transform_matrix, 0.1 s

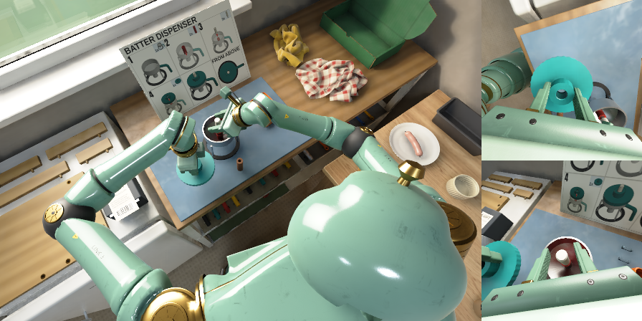R 559 68 152, 43 58 -69, 80 -60 0, 46. L 437 168 151, 0 0 -100, 98 -20 0, 42. Base. Camera 106 109 877, 38 -10 -92, -30 -95 -2
right matrix: 0.409 0.802 0.435 0.559 0.553 -0.597 0.581 0.068 0.726 0.002 -0.688 0.152; gripper: 0.046
left matrix: 0.196 0.981 -0.002 0.437 0.981 -0.196 0.002 0.168 0.002 -0.003 -1.000 0.151; gripper: 0.042
base: 0.000 0.000 0.000

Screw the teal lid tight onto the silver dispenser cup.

right matrix: 0.408 0.802 0.436 0.558 0.552 -0.597 0.582 0.067 0.727 0.003 -0.687 0.153
left matrix: 0.199 0.980 -0.004 0.437 0.980 -0.199 0.003 0.168 0.002 -0.004 -1.000 0.152; gripper: 0.033
